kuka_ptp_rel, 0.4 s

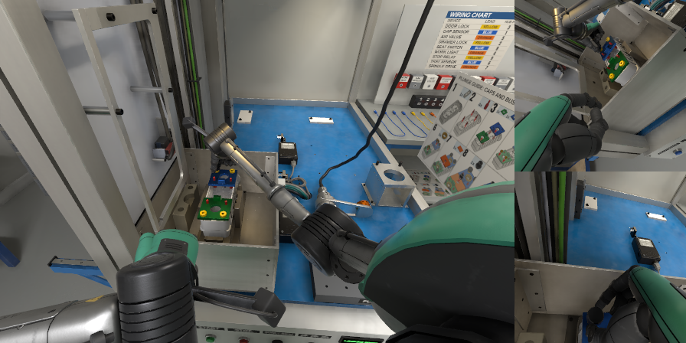R joints 43 19 -16 68 -1 -72 75, 675 -321 978, 32 20 -92, 51 -86 -1, 10, tips 15 29 124, 15 64 125, 6 44 74, -10 40 66, -21 39 59. L joints 81 15 -91 130 34 -103 69, 319 -62 1073, 26 25 -93, -83 55 -9, 0, tips 33 -78 95, 29 -110 121, 5 -40 64, -10 -37 59, -22 -38 54. Torso joints 364. Base. Head -36 36. Camera 83 -51 1437, 65 -47 -60, -58 -81 2

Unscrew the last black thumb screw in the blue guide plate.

R: PTP_REL {A1 6.05, A2 4.85, A3 -3.73, A4 -7.77, A5 21.95, A6 6.61, A7 -42.74}
R: GRIP(0.0)
R: SET_thumb({thumb_x 1.4, thumb_y 6.3, thumb_z -1.4})
R: SET_index({index_x 1.3, index_y -5.7, index_z -1.6})
R: SET_middle({middle_x 0.1, middle_y 0.1, middle_z -4.4})
R: SET_ring({ring_x 0.0, ring_y 0.0, ring_z -4.3})
R: SET_little({little_x 0.7, little_y 0.1, little_z -3.5})
L: PTP_REL {A1 0.00, A2 0.18, A3 0.01, A4 0.13, A5 -0.01, A6 0.07, A7 -0.01}
